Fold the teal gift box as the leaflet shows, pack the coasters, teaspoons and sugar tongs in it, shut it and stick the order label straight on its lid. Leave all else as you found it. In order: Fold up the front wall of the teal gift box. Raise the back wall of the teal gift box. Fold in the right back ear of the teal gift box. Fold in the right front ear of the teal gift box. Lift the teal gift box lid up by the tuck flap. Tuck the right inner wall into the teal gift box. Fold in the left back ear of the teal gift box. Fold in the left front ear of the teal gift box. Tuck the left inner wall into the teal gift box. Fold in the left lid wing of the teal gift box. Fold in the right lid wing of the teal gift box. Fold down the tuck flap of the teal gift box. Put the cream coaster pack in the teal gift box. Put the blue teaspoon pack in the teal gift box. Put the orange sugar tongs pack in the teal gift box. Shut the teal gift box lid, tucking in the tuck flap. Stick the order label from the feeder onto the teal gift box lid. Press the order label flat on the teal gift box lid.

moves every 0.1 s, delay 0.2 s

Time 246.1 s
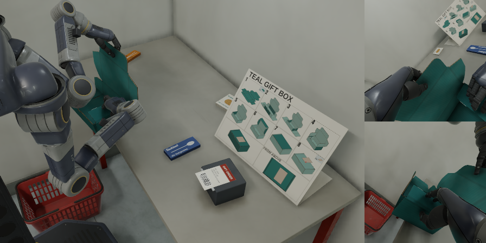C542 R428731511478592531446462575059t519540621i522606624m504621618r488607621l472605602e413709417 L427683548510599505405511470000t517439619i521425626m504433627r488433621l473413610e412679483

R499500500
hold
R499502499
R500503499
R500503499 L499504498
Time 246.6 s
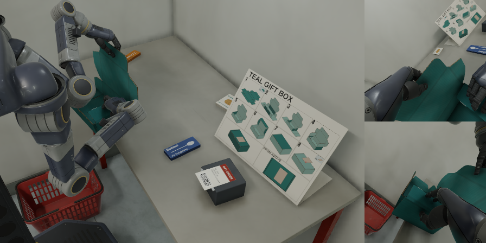C542 R428732511478592532446462575059t518541621i521607624m504621618r488607621l472605602e413709416 L427683548510599505405511470000t517439619i521425626m504433627r488433621l473413610e412679483

R500504499
R501505499
R501505499
R500506499
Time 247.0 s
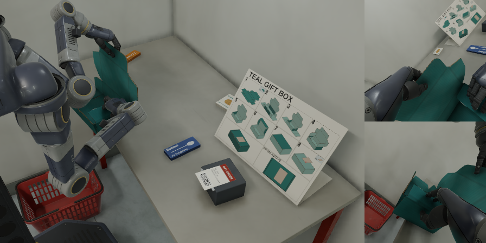C542 R428733511478592532446461574057t519543620i522608623m504621618r488607621l472605602e413709416 L427683548511599505405511470000t517439619i521425626m504433627r488433621l473413610e412679483

R500507498t498487507
R501507498t498490507
R501507498t499490506r500499501
R502507497t500498501r500498501
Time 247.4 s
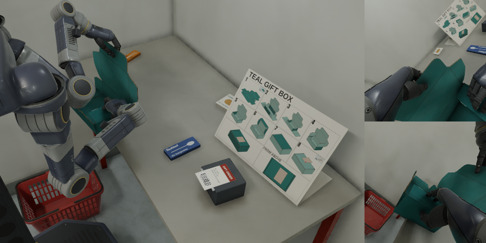C542 R428734511478592532446461574067t517533626i522610623m504621618r488608621l472605602e413709416 L427683548511599505405512470000t517438619i521425626m504433627r488433621l473413610e412679483

R500500500500500500500t500502498r499496502
Rt500504498r499494502
Rr499494501
hold
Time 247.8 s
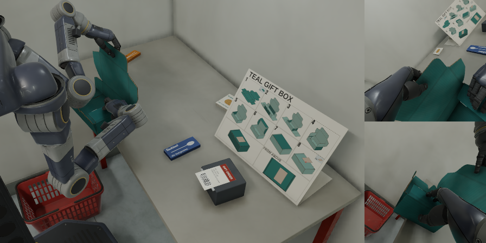C542 R428733511477591533446459574065t517535625i522608623m504621618r487606622l472605602e413709416 L427683548511599505405512470000t517438619i521425626m504433627r488433621l473413610e412679483

Rr500498499
Rr501500499
Rr501502499
R501502498r501504500
R501502497r501505500
R501503497r500501500
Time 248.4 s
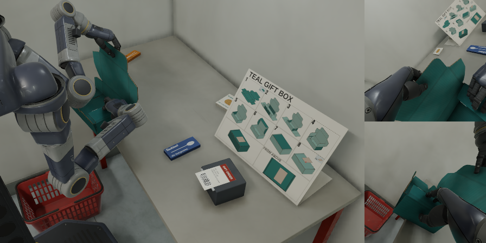C542 R428733511477591533446460574064t517536625i522608623m504621618r488606621l472605602e413709416 L427683548511599505405512470000t517439619i521425626m504433627r488433621l473413610e412679483

R502505497
R502506497r499498500
R501506497r499498501
R501507497r499497501
